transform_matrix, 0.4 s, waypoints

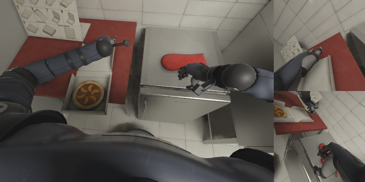R 400 -152 1044, 0 -1 -100, 82 58 0, 38, tips 16 22 124, 21 74 125, 4 76 125, -13 73 122, -28 75 109. L 582 262 966, 20 9 -98, -88 -43 -22, 0, tips 64 -96 80, 23 -80 105, 5 -84 111, -13 -79 106, -31 -69 91. Base. Head 11 66. Camera 109 11 1524, 40 8 -91, 18 -98 0
right matrix: -0.575 0.818 0.001 0.400 0.818 0.575 -0.007 -0.152 -0.006 -0.003 -1.000 1.044; gripper: 0.038; thumb: 0.016 0.022 0.124; index: 0.021 0.074 0.125; middle: 0.004 0.076 0.125; ring: -0.013 0.073 0.122; little: -0.028 0.075 0.109
left matrix: 0.438 -0.877 0.196 0.582 -0.899 -0.427 0.095 0.262 0.001 -0.218 -0.976 0.966; gripper: 0.000; thumb: 0.064 -0.096 0.080; index: 0.023 -0.080 0.105; middle: 0.005 -0.084 0.111; ring: -0.013 -0.079 0.106; little: -0.031 -0.069 0.091
base: 0.000 0.000 0.000
head: 0.185 1.150

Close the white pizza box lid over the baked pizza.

right matrix: -0.750 0.661 -0.001 0.372 0.661 0.750 -0.002 -0.078 -0.001 -0.003 -1.000 1.021; gripper: 0.027; thumb: 0.016 0.032 0.122; index: 0.021 0.066 0.124; middle: 0.004 0.071 0.125; ring: -0.013 0.071 0.122; little: -0.027 0.074 0.109
left matrix: 0.407 -0.885 0.225 0.634 -0.913 -0.395 0.099 0.334 0.001 -0.245 -0.969 0.960; ring: -0.013 -0.078 0.106; little: -0.032 -0.070 0.091
